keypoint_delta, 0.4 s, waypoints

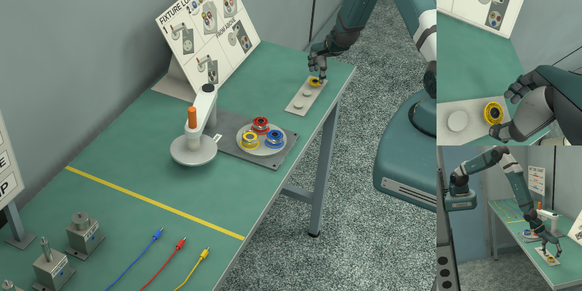R 306 1087 1573, 0 100 0, -25 0 97, 51, tips 15 14 125, 21 80 126, 4 80 125. Base. Camera 1989, 0 66 75, 100 1 0

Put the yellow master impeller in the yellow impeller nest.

R496525499501500500499500500t500500500i500500500 B500500500
